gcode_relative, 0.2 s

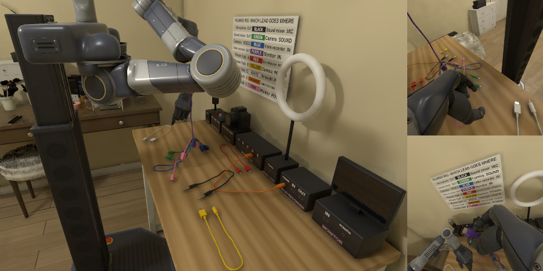R 338 20 496, 7 82 -57, 100 -9 0, 5, tips 16 32 124, 16 59 125, 6 45 62, -10 43 55, -22 42 51. L 317 200 128, -38 11 -92, 23 97 2, 24, tips 15 -19 124, 15 -74 125, 6 -44 75, -10 -40 66, -21 -39 60. Base. Camera 131 -900 567, 27 87 -43, 96 -29 0

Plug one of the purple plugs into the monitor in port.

T1 G91 G1 X0.0 Y0.0 Z0.0 A0.0 B0.0 C0.0 S0.0
T2 G91 G1 X-7.3 Y-25.5 Z-22.5 A0.5 B1.7 C-8.0 S24.8
